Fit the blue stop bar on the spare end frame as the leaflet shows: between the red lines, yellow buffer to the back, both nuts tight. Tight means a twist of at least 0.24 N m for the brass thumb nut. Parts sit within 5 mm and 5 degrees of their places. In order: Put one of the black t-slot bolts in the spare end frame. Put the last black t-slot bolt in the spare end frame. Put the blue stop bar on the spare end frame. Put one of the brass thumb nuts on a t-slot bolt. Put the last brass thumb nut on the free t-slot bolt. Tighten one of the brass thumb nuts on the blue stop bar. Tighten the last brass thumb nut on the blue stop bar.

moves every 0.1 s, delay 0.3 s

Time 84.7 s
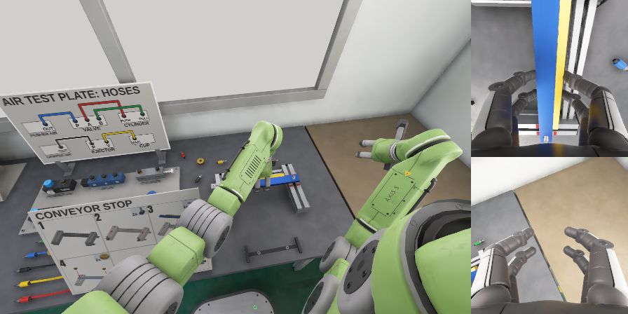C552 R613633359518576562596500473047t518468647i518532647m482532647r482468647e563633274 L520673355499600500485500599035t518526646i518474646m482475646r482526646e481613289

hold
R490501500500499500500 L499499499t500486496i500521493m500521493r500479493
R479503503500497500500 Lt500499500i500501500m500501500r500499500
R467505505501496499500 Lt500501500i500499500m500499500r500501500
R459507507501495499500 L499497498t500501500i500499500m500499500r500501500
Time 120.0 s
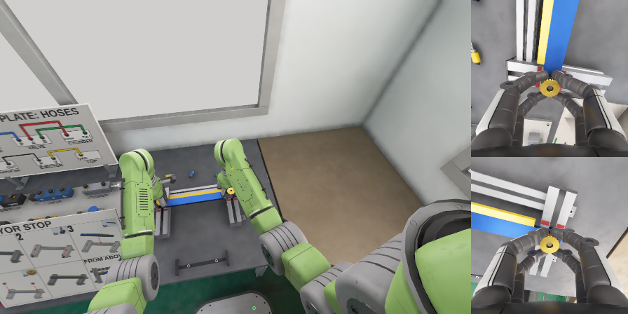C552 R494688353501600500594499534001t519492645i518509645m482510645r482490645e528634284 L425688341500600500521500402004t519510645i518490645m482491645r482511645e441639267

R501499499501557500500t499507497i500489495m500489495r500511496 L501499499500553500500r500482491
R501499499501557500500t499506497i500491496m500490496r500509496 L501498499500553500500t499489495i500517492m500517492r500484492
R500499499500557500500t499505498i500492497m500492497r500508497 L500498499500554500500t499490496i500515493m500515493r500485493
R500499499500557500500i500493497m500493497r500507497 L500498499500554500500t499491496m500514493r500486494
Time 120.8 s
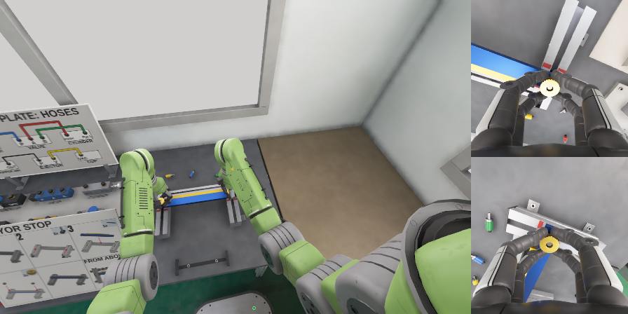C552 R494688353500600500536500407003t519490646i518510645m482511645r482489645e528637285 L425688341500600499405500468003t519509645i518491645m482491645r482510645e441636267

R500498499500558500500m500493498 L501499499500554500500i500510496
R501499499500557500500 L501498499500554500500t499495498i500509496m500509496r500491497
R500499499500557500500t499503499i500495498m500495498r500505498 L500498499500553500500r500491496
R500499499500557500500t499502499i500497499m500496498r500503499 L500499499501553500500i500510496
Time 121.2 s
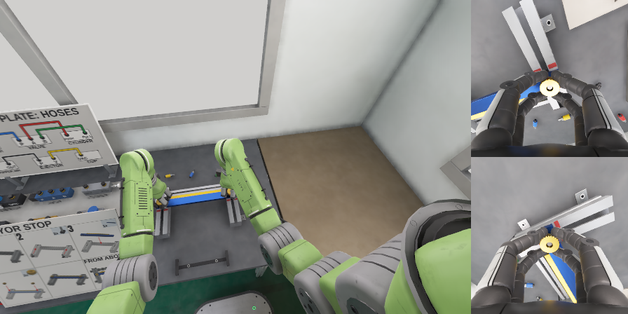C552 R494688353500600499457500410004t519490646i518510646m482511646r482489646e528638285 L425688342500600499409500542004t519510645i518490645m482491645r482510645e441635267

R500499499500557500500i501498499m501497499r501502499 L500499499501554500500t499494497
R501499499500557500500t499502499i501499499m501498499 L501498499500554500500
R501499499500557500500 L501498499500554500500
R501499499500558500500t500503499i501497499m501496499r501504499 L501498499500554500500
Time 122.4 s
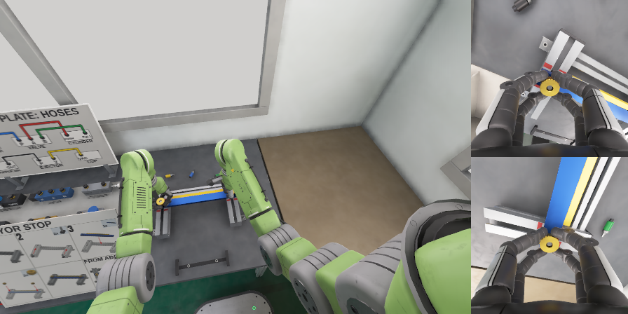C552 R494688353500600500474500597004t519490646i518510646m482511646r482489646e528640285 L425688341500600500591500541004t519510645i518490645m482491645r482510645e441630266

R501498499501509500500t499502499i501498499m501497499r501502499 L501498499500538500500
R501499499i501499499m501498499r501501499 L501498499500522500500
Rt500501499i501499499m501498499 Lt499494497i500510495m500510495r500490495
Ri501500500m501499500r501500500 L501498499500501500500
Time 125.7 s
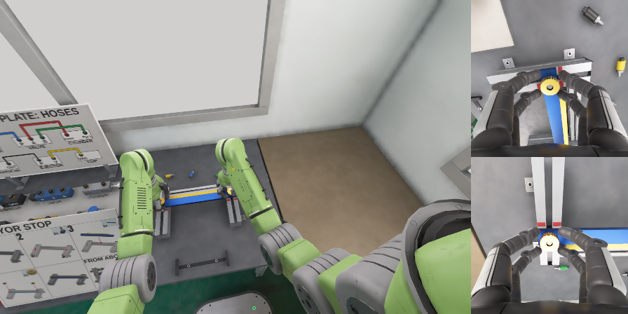C552 R494687353499600500404499472028t519478646i518522646m482522646r482478646e528638285 L425688342500600500490500600027t519521647i518479646m482478646r482521647e441633266

R500499499500446500500 L500500499499445500500
R500500499501446500500 L501499500500445500500
R500499499501446500500e500500500 L501499499500446500500
R501499499500446500500 L500499499500446500500
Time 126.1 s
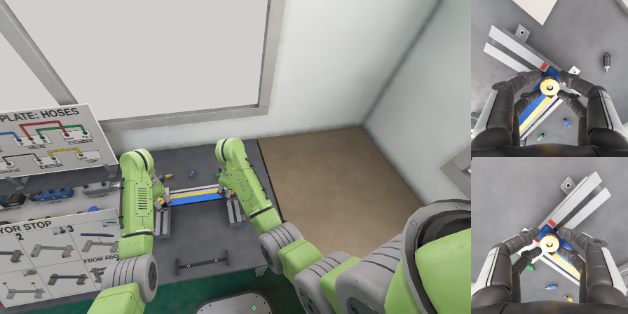C552 R494687353500600499450499413028t519478646i518522646m482522646r482478646e528637285 L425688341500600500424500565027t519521647i518479646m482478646r482521647e441635267

R501499499500446500500 L500499499500446500500
R500499499500445500500 L500499499500446500500
R500499499500445500500 L501500499500446500500
R501499499500446500500 L500499499500446500500
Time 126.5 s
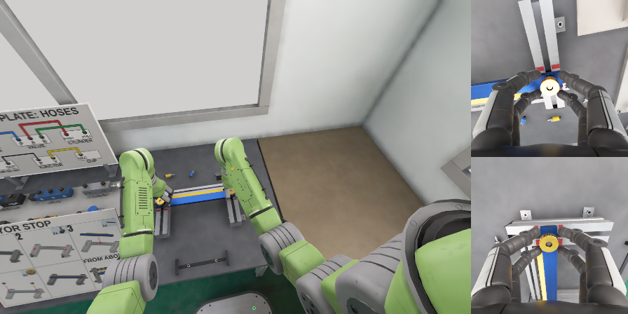C552 R494687353500600499525499403028t519478646i518522646m482522646r482478646e528636285 L425687341500600499400500493027t519521647i518479646m482478646r482521647e441636267

R501499499500446500500 L501499499500446500500
R501500499500446500500 L500499499500445500500
R501500499500446501500 L501499499500445500500
R500499500500446501500 L500499499500446500500
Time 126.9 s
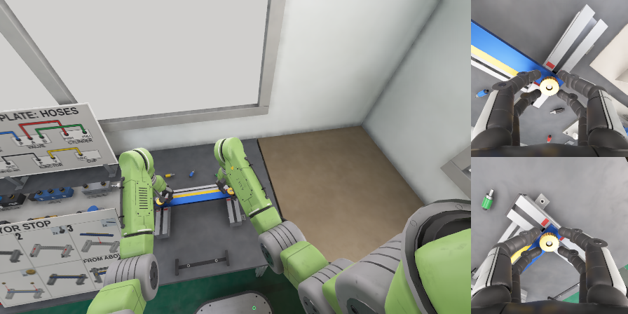C552 R494687353501600500586499448028t519478646i518522646m482522646r482478646e528634285 L425687342500600500433500425027t519521647i518479646m482478646r482521647e441638267

R501499499500446500500e500500500 L501499499500446500500e500500501
R500499499501446500500 L500499499500446500500
R500499499501450500500 L501500499500450500500
R501500499500457500500 L500499499500457500500
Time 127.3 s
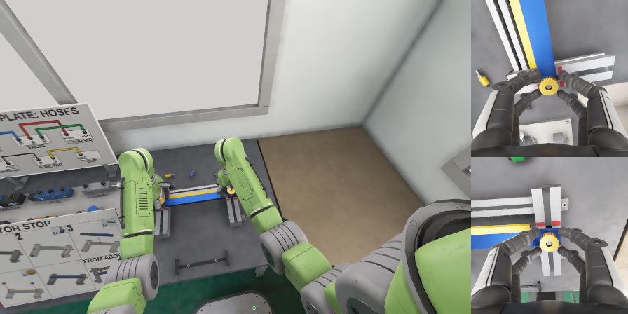C552 R494687353500600500597500523028t519478646i518522646m482522646r482478646e528633285 L425687342501600500505500400027t519521647i518479646m482478646r482521647e440639267

R501499499500470500500 L501499499500470500500
R501499499500485500500 L500499499501485500500
hold
hold
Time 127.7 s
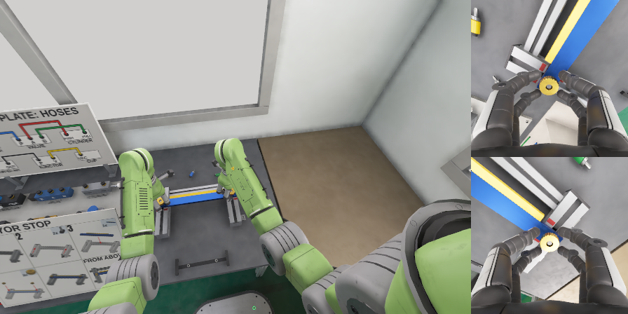C552 R494687353500600501560499580028t519478646i518522646m482522646r482478646e529632284 L425687342501600500568499427027t519521647i518479646m482478646r482521647e440639267

hold
hold
hold
L501501499
hold
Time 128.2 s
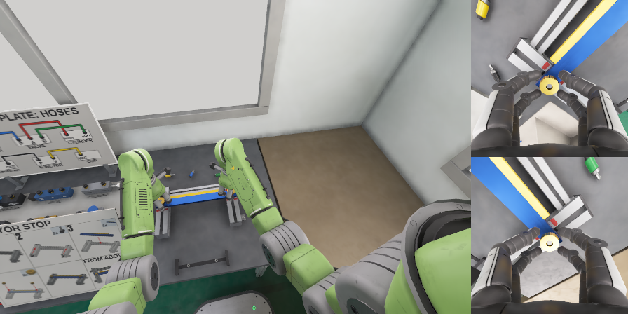C552 R494687353500600501549499587028t519478646i518522646m482522646r482478646e529632284 L425687342501600501577500437027t519521647i518479646m482478646r482521647e440639267

L500500499
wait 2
R500499499500501500500t499503500i500498500m500498500r500502500 L501499499500501501500t500497500i500503500m500502500r500497500
R500499499500502500500t499508500i500492500m500492500r500507500 L501499499500502501500t500494500i500505500m500508500r500495500
R500500499500503500500t500502499i500497499m500497499r500503499 L501499499500503500500m500510500
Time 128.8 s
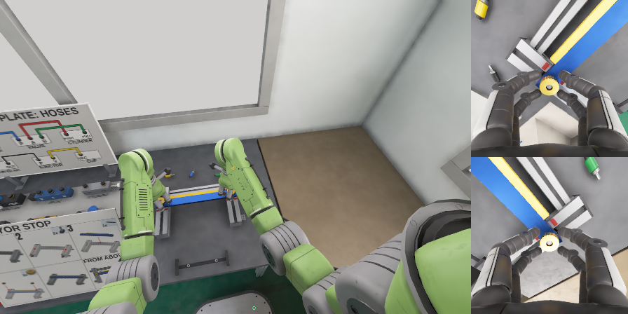C552 R494687353500600501549499587028t519478646i518522646m482522646r482478646e529632284 L425688342501600501577500437027t519521647i518479646m482478646r482521647e440639267

R501500499500503500500t500511496i500484494m500484494r500516494 L500499499500503500500t500494500i500505500m500505500r500495500
R501499499500505501500t500504500i500497500m500497500r500503500 L500499499500505500500t500495500i500505500m500504500r500495500
R501499499500509501500t500502502i500499502m500499502 L500499499500509500500t500499500i500502500m500501500r500498500
R500499499500519500500t500495502i500506503m500500503r500493503 L501500499500519500500t500492496i500512495m500513495r500488495
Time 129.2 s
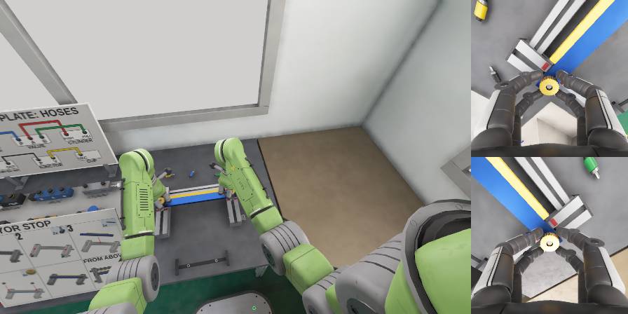C552 R494687353501600501551499586018t518483646i518517646m482517646r482482646e529632284 L425687342500600501576500435018t519516647i518482647m482484647r482518647e441639267

R500500499500530499500t500506497i500491496m500491496r500508497 L501500499500530500500t500488494i500517492m500517492r500484492
R500499499500541500500t500517491i500476487m500477487r500524488 L501499499500541500500t500491496i500511495m500512495r500490495
R501499499500549500500t500526486i500465478m500467478r500535479 L500498499500549500500i500511495m500511495r500490496
R501498500500553500500i500469481r500530481 L500498499500553500500t499491496i500513494m500513494r500488495
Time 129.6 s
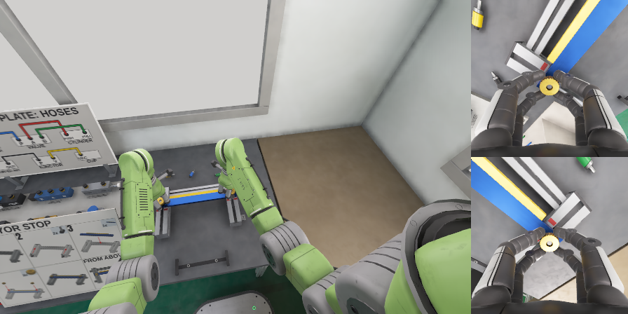C552 R494687353500600500567499574015t518485647i518515647m482513647r482484646e528633284 L425688342500600500561500421007t519511646i518488645m482490645r482511645e441639267

R500497500501554500500t499522488i500470482m500470482r500529483 L501498499500554500500t499490495i500515493m500515493r500486494
R500497499501555500500t498520489i500471483m500472483r500528484 L501498499500554500500t499488494i500517492m500517491r500484492
R500497499501554500500i500472484m500474485r500527485 L501499499500554500500t499487494i500519491m500518491r500482491
R500497500500554500500t498518491i500473485m500476486r500525487 L500498499500554500500i500518491
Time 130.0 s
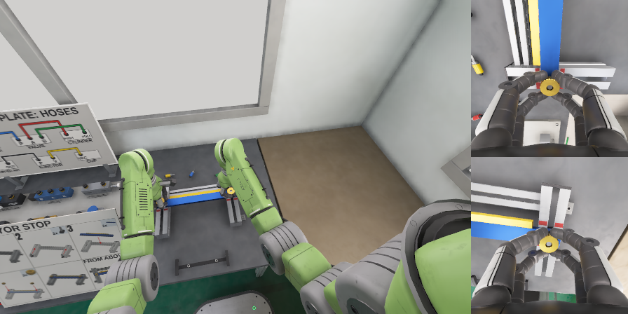C552 R494687353501600500599499514001t520491644i518508643m482506643r482492643e528634284 L425688341501600500496500400005t519510645i518489645m482492645r482510644e441638267

R500497500500554500500t498516492i500475486m500478487r500522488 L500498499500554500500t499488494
R501498500500555500500t498514493i500477488m500479489r500520489 L500498499500554500500t499489495i500517492m500516492r500484492
R501498499500554500500t498513493i500480489m500482490r500518490 L501498499500555500500t499490495i500516493r500485493
R501498499500554500500t498511494i501482491m501484492r501515492 L501498499501554500500
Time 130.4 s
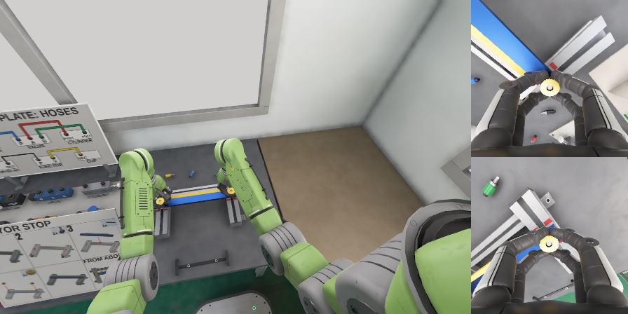C552 R494687353501600500586499449001t520492644i518509644m482507644r482492644e528635284 L425688341501600500435500424003t519509645i518490644m482493644r482509644e441637267

R501498499500554500500t498510495i501484493m501486493r501513494 L500498499501554500500i500515493m500514493r500486493
R501498499500554500500t498510495i501485493m501487493r501513494 L500498499500554501500
R501498499500554500500i501485493r501512494 L500498499500554501500t499491496i500514493r500487494
R501498499500555500500t499510495i501485493m501488494r501512494 L500498499500554500500
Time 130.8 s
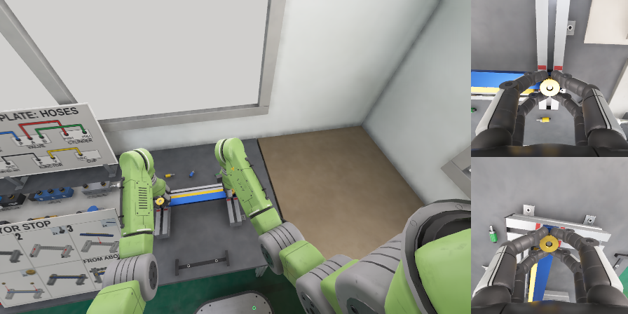C552 R494687353500600499526499403002t520491645i518509644m482507644r482492644e528637285 L425688341501600499400501492004t519509645i518490645m482493644r482509644e441636267

R501498499500555499500t499509495i501486493m501488494 L500498499500554500500m500513494
R501498499500554500500i501486494r501511495 L500498499500555500500i500514494
R501498499500554500500 L500498499501554500500
R501498499500554500500t498510495i501485493m501487493r501512494 L500498499501554500500
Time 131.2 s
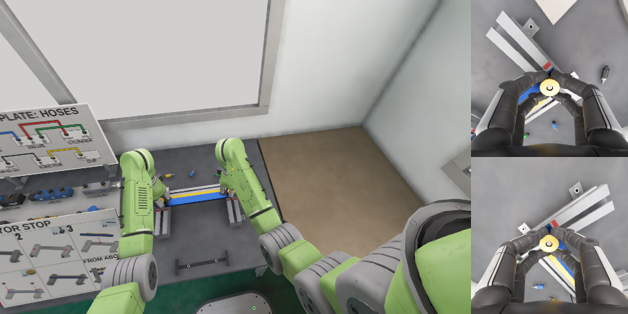C552 R494687353499600500443499418003t519491645i518509645m482508644r482492644e528638285 L425688341500600499429501570004t519509645i518490645m482493644r482509644e441634266

R501498499500554500500i501484492m501486493r501513494 L500498499500554500500t499492496i500513494m500513494r500488495
R501498498500554500500 L501498499500554500500m500512494r500489495
R501498498500554500500 L501498499501554500500i500512494
R500498498500554500500 L500498499501554500500
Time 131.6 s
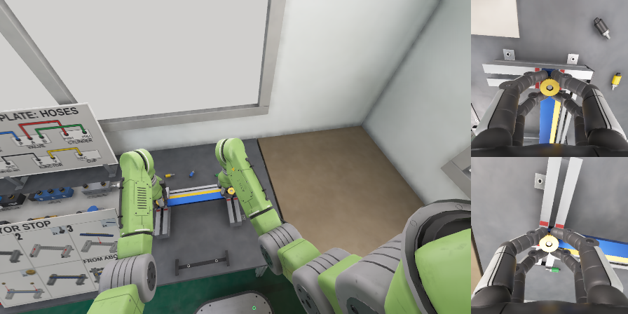C552 R494687353500600500404500471003t519490645i518510645m482508644r482491644e528639285 L425688341500600500488500599004t519509645i518489645m482492645r482509644e441633266

R500498498500555500500 L500498498500554500500
R501498499500555500500t499511495i501484493m501486493r501513494 L501498499500554500500
R501498499500554500500i501484493m501486493r501513494 L501498499501554500500t499491496i500513494m500513494r500487494
R501498499500554500500i501484493m501486493r501513494 L501498499501554500500
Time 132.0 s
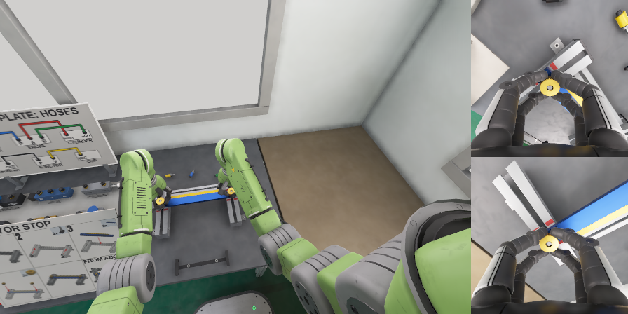C552 R494687353500600500411500546003t519490645i518509644m482508644r482492644e528639285 L425688341500600500561500579004t519510645i518490645m482492645r482510645e441631266

R501498498500553500500i501484492m501486493r501513494 L501498499500553500500i500514493m500514493
R501498498501547500500t498510495i501485493m501487494r501512494 L501498499500547500500
R500498499501537500500i501485493m501488494r501512494 L501498499500538500500i500514494
R500498499500522500500i502486493m502488494r502512494 L501498498500522500500
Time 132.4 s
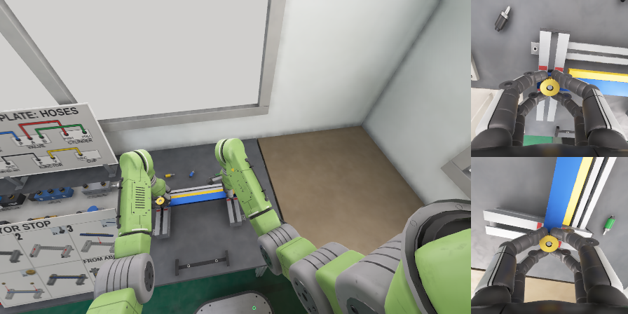C552 R494687353500600500478500598003t519490645i518509645m482508644r482492644e528640285 L425688341500600500600500506004t519510645i518489645m482492645r482510645e441628265

Rt498508497i502489495m502491496r502508497 L501498498500508500500t499493497i500511496m500511495r500489496
Rt498506497i502491496m502494497r502505497 Lt499495498i500508497m500508497r500492497
Ri502491496m502493497r502506497 Lt499494497i500510496m500510496r500491496
Rt499506497i502492496m502494497r502506497 Lt499495498i500508497m500508497r500493497
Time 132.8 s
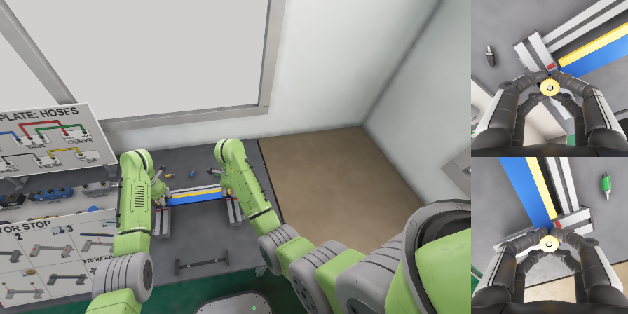C552 R494687353500600500522500597003t519490645i518509645m482508644r482491644e528640285 L425688341500600500592500462004t519510645i518489645m482492645r482510645e441627265

Rt499507497i502491496m502493497r502507497 Lm500507497
Ri502490496m502492497r502508497 Lt499496498i500507497r500494497
R500497498t499508496i502489495m502491496r502508497 L501498499
Ri502489495m502491496r502508497 Lm500506497
Ri502489495m502492496r502508497
Rt498509496i502487494m502489495r502510496 Lt499495498m500507496
Rt498510495i502485493m502487494r502512494 Li500508497m500508496r500492497
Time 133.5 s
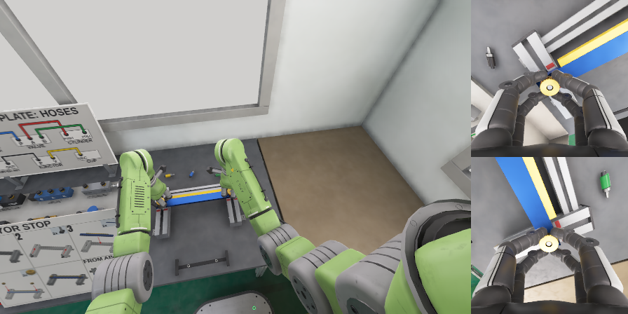C552 R494687353500600500522500598004t519489645i518510645m482508645r482491644e528640285 L425688341500600500592500462006t519510645i518489645m482492645r482510645e441627265

Rt499505498i501492497m501493497r501506497 Lt499496498i500507497m500507497r500494497
R500497499500499500500t501500500i500500501m500500501r500499500 L500498498500499500500t499502499i500500499m500499499r500501499
R500497499500496500500t500499500i500501500m500501500 L500498498500497500500t499509501i500492501m500490501r500508501
R500498499501494501500t500498500i500501500m500502500r500498500 L501498499500494500500t499510502i500490502m500488502r500511502
R501498499501487501500t499498500i500502499m500503500r500498500 L501498499500486500500t500510502i500490502m500487502r500511502
R501498499500476500500t499497500i500502499m500503500r500497500 L500499499500476500500t500504500m500493501r500506501
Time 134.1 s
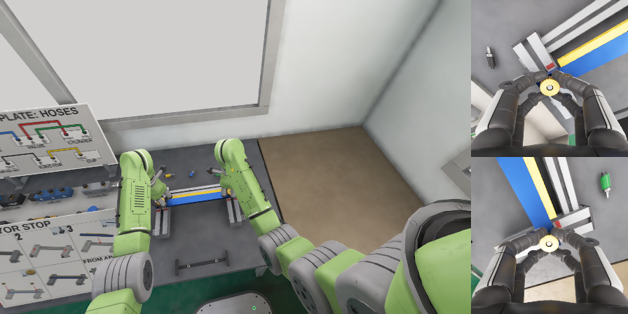C552 R494687353500600500522500598005t519489645i518510645m482509645r482490645e528640285 L425688341500600500593500462007t519511645i518488645m482491645r482511645e441627265

R501499499500464499500t499492501i500508500m500510501r500492501 L500500499500464500500i500498500m500498500r500502500
R500500499500454500500t499490501i500509501m500512501r500490501 L500500499500454500500
R500500499500448500500i500507501m500512501r500492501 L501499499500448501500
R501499499500446500500t500498500i500503501m500504500r500497501 L501499499500446501500
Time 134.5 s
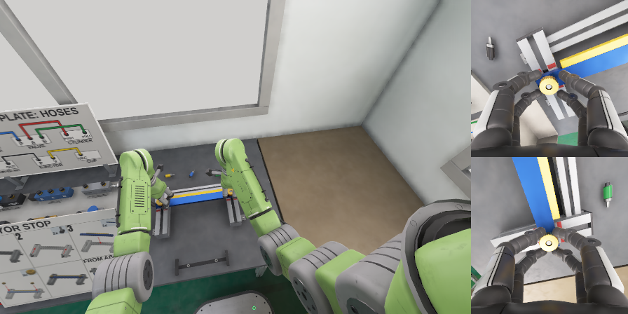C552 R494687353500600501502499600011t519486646i518513645m482511645r482487645e528640285 L425687342500600500598500481028t518522647i518478647m482478647r482522646e441628266

R501499498500446500500 L501499499500446500500
R501499499500446500500m500498500 L500499499501446500500
R501500499500446500500 L500499499500446500500
R501500499500446500500 L500499499500446500500
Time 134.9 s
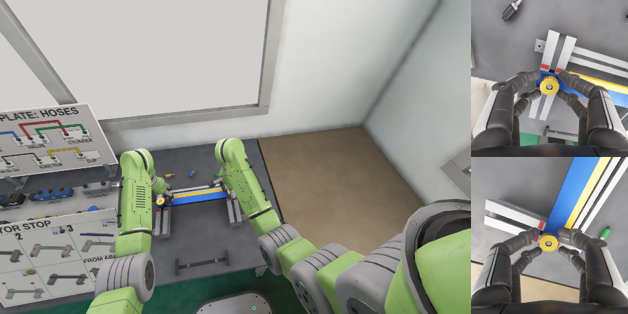C552 R494687353499600500437499578028t518477647i518521646m482523646r482478646e528640285 L425687342500600500587500549028t518522646i518478647m482478646r482522646e441630266

R500499499500446500500 L500499499500445500500
R500499499500446500500 L501500499500445500500
R500499499500446500500 L501499499500446500500
R501499499500446500500 L501499499500446500500
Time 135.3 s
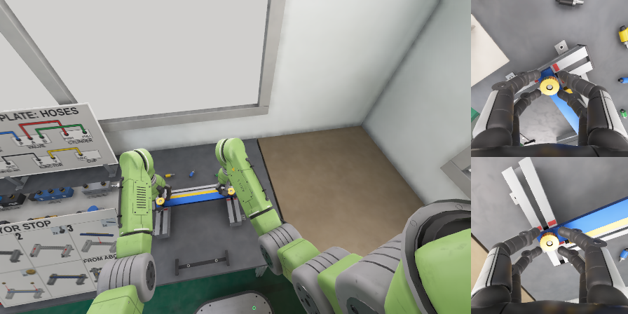C552 R494687353499600500401499512027t518478646i518522647m482521646r482479647e528639285 L424687342500600500528500596028t518522646i518478647m482478646r482522646e441632266

R501499499500446500500 L501499499500446500500
R501499499501446500500 L500499499500446500500
R500499499501446500500 L500499499500446500500
R500499499500446500500 L500500499500446500500
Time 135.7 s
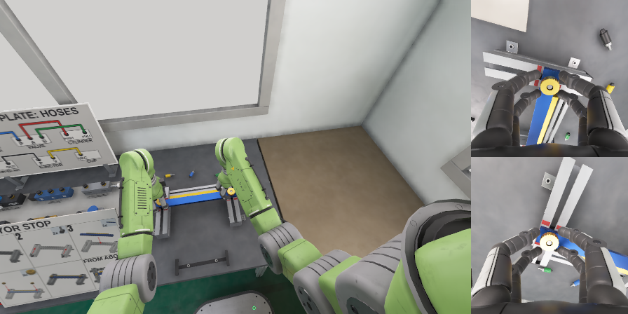C552 R494687353500600499420499439027t518478646i518522647m482521646r482479647e528638285 L425687341500600500453500588028t518522646i518478647m482478646r482522646e441634266

R500499499500446500500 L501499500500446500500
R501500499500446500500 L501499499500445500500
R501500499500446500500 L500499499500445500500
R500499499500446500500 L500499499500446500500
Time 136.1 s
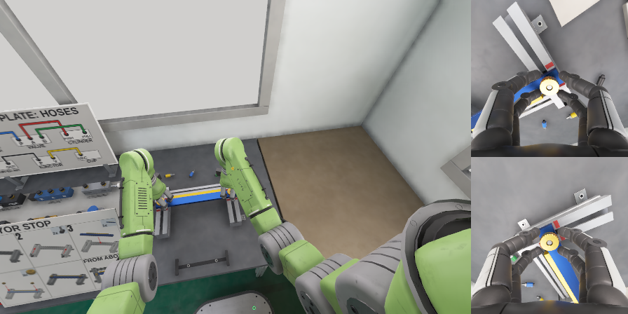C552 R494687353500600499485499401027t518478646i518522647m482521646r482479647e528636285 L424687342500600500405500531028t518522646i518478647m482478646r482522646e441635267

R500499499500446500500 L500499499500446500500
R501499499501446500500e500500500 L501499499500446500500e500500502
R501499499500446501500 L501499499500446500500
R501499499500446500500 L501500499500446500500
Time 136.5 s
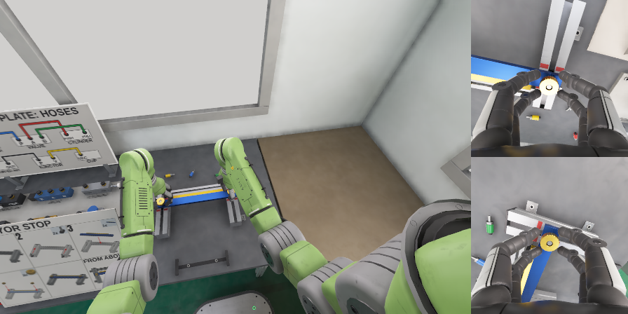C552 R494687353501600499558499419027t518478646i518522647m482521646r482479647e528635285 L424687342500600500411500455028t518522646i518478647m482478646r482522646e441637267

R501499499500446500500 L500499499500446500500
R500500499500446500500 L500499499500446500500
R500499499500445500500 L500499499501445500500
R501499499500446500500 L501499499501445500500
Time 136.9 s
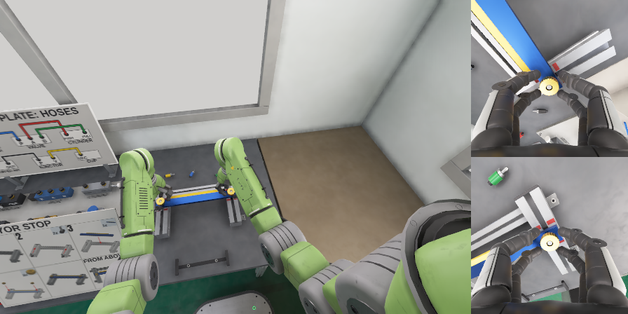C552 R494687353501600500598499482027t518478646i518522647m482521646r482479647e528634285 L425687342500600500467500405028t518522646i518478647m482478646r482522646e441637267

R501499499500450501500 L501500498500450500500
R501499499500457501500 L500499499500457500500
R500500499500470500500 L500499500500470500500
R500500500500486500500 L500499499500486500500
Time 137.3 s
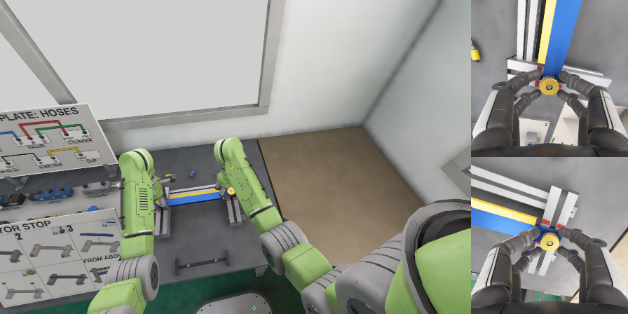C552 R494687353501600500583499556027t518478646i518522647m482521646r482479647e528632284 L425687342500600500543500410027t518522646i518478647m482478646r482522646e441639267

R500499500500496500500 L501499499
R501499499
hold
R501499499500501500500t500505500i500495500m500495500r500505500 Lt500495500i500505500m500505500r500495500
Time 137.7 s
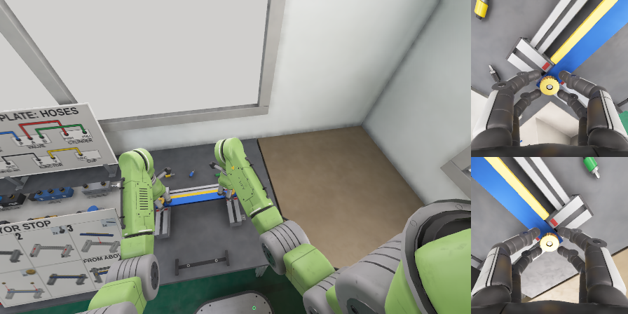C552 R494687353500600500551500586027t518478646i518522647m482521646r482479647e528631284 L424687342500600500578500437027t518522646i518478647m482478646r482522646e440639267

R501499499500502500500t500510500m500490500 L500499499500501500500t500490500m500510500r500490500
R501499499500503500500t500504500i500495500m500495500r500505500 L500500499500502500500t500494500i500505500m500505500
R500500499501503500500t500505500i500495500m500495500r500505500 L500499499501503500500t500496500i500505500m500505500r500495500
R500500499501504500500t500503500i500495500m500497500r500505500 L501499499501504500500t500498500i500505500m500503500r500497500
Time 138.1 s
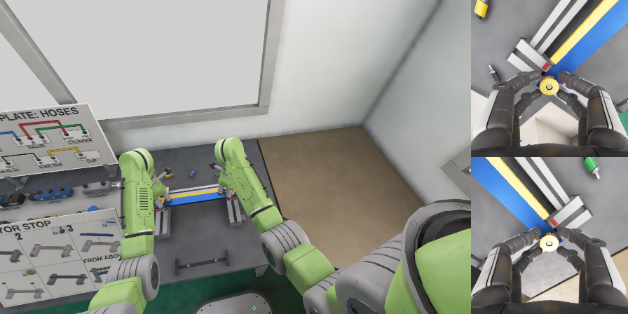C552 R494687353500600500551500586022t518481646i518519647m482519646r482481647e529631284 L425687342500600500577500437023t518519646i518480647m482480647r482520646e440639267

R500499499500506500500t500506498i500492497m500492497r500508497 L501499499500506500500t500496498i500507497m500507497r500493497
R501499499500514500500t500512494i500482491m500481491r500519491 L501500499500514500500t500488495i500518492m500518492r500481492
R501499500500524500500t500514493i500480489m500478489r500521489 L500499499500524500500t500485492i500522488m500523488r500477488
R500499499500536500500t500512494i500483491m500482491r500517491 L500498499500536500500t500486493i500520490m500520490
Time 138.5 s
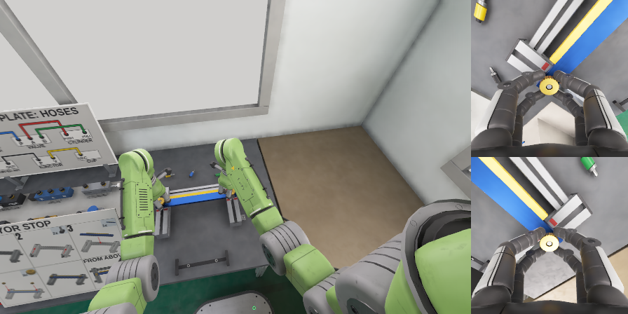C552 R494687353500600501555499583010t519487647i518514647m482514647r482486647e529632284 L425687342500600501574500433012t518513646i518485647m482487647r482513647e440639267

R500498499500546500500i500484492m500482491r500517491 L500498499500546500500t499488495i500517492m500517492r500482491
R500498499500552500500t499513494i500481491m500480490r500519490 L501498499500552500500t499488495i500519491m500519491r500480490
R500498499501554500500t499515493i500479489m500478488r500521489 L501498499500554500500t499486494i500521490m500520490r500479489
R500498499501554500500m500478488r500522489 L501498499500554500500m500520489
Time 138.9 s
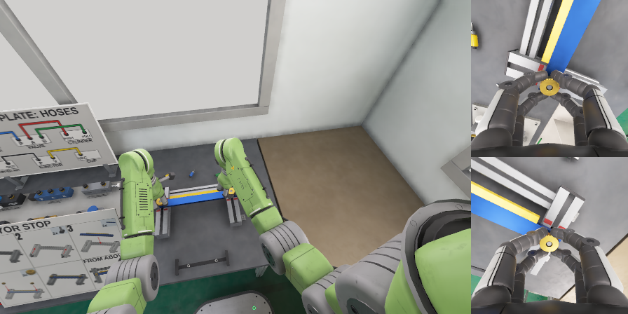C552 R494687353501600500588499548003t519491644i518510644m482509645r482491644e528633284 L425688341501600500534500406003t519509644i518490644m482492644r482508645e441639267

R500498499500554500500i500480490r500521489 L501498499500554500500t499489494i500518491m500517491r500482491
R501498499500554500500t499513494i500481491m500480490r500520490 L501498499500554500500t499491496i500516493m500515493r500485493
R501498499500554500500t499511494i500482491m500481490r500518491 L501498499500554500500t499493496i500513494m500512494r500487494
R501498499501554500500t499511495i500483492m500482491r500517492 L501499499500554500500t499494497i500511495m500510495r500488495
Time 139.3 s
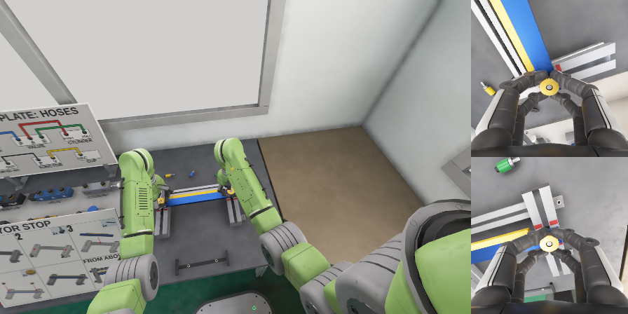C552 R494687353501600500599499483001t519492644i518509644m482508644r482491644e528634284 L425688341501600500468500405003t520508645i518489645m482492644r482508644e441638267

R500498499500554500500t499510496i500485493m500484493r500516493 L501499499501555500500t499495498i500510496m500509496r500490496
R500498499500555500500t499509496r500515493 L501498498501555500500
R501498499500555500500t499509496i500486494m500485493r500514493 L500499498500554500500
R501498499500554500500i500487495m500486494r500513494 L500499499500554500500m500509496
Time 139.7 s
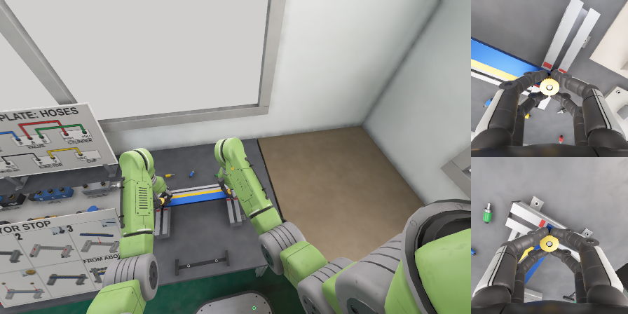C552 R494687353500600500559500419002t519491645i518509644m482508645r482491645e528635285 L425688342500600499411500454004t520509645i518489645m482492645r482509645e441636267

R501498499500554500500t499507497i500489496m500488495r500512495 L500498499500554500500t499495498i500509497m500508497r500491496
R501498499500554500500i500490496m500489495r500510496 L501498499500554500500i500508497m500507497
R501498499500554500500t499506498i500491497m500490496r500509497 L501499499500554501500t499496498r500492497
R501498499500554500500t499505498i500492497m500491497r500508497 L501499499500554500500i500507497m500506497r500493497
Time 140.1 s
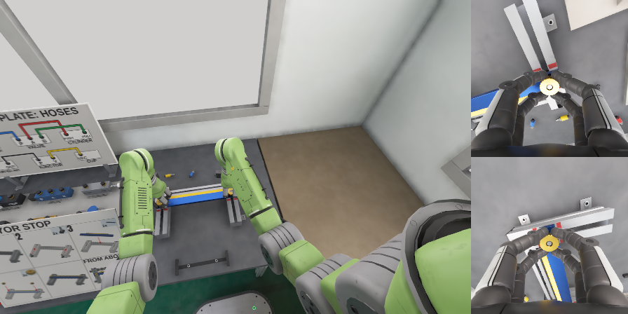C552 R494687353500600499486499401003t519491645i518510645m482509645r482491645e528637285 L425688341500600500404500529005t520510645i518489645m482492645r482509645e441635266

R501499499500554500500t499504498i500494497m500493497r500507497 L501499498500554500500t499497498
R501499499500555500500t499503499i500496498m500494498r500505498 L500499499500554500500
R501498499500555500500t499502499i500498499m500496498r500503499 L500499499501554500500t499496498i500508497m500507497r500492497
R500499499500554500500m500497499r500502499 L500498499501555500500t499493497i500511495m500510495r500488495
